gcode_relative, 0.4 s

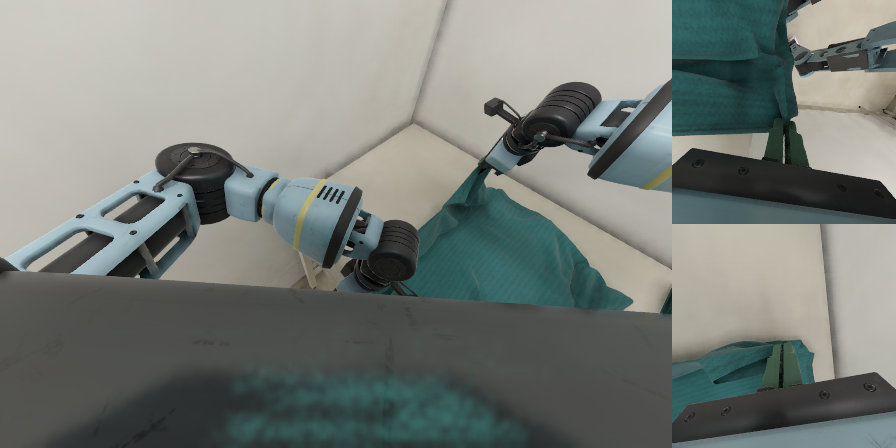R 598 -341 978, 47 -8 -88, 70 -57 43, 2. L 264 -10 867, -15 31 -94, -68 65 32, 5. Base. Camera 143 4 1370, 53 4 -85, 7 -100 0

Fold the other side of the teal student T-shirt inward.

T1 G91 G1 X22.2 Y24.1 Z-24.4 A4.0 B-3.0 C2.4 S0.0
T2 G91 G1 X10.2 Y10.8 Z-11.8 A-0.8 B-0.1 C-0.1 S6.7
